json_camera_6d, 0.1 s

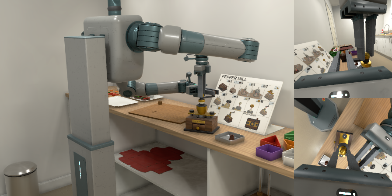R 297 -19 1885, 3 97 22, 45 -21 87, 32. L 374 -30 1913, 59 16 -79, -80 16 -57, 22. Base. Camera 607, -3 -97 -22
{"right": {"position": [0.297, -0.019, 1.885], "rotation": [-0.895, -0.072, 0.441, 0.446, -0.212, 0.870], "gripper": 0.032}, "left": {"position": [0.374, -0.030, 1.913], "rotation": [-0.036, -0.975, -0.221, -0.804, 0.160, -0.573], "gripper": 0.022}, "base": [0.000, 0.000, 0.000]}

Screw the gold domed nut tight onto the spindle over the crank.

{"right": {"position": [0.298, -0.020, 1.886], "rotation": [-0.981, 0.070, -0.180, -0.191, -0.209, 0.959], "gripper": 0.032}, "left": {"position": [0.374, -0.030, 1.913], "rotation": [-0.036, -0.975, -0.221, -0.804, 0.160, -0.573], "gripper": 0.009}, "base": [0.000, 0.000, 0.000]}
